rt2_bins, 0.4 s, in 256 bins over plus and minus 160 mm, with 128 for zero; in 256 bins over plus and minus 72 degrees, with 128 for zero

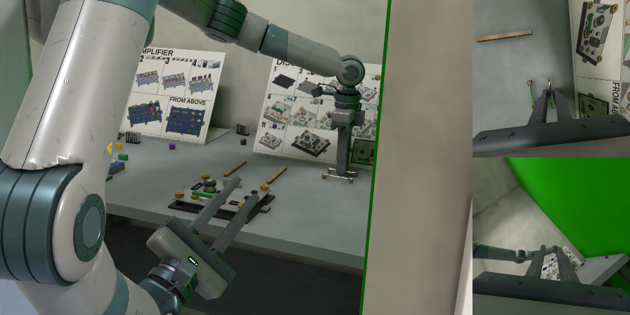R 221 -216 169, 81 36 46, 59 -43 -69, 30. L 726 142 19, 0 0 -100, 79 61 0, 18. Base. Camera -197 -957 512, 46 83 -31, 88 -48 1

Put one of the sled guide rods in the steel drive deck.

0 128 128 128 128 128 128 195 128 128 131 128 128 128 255 128 128 128
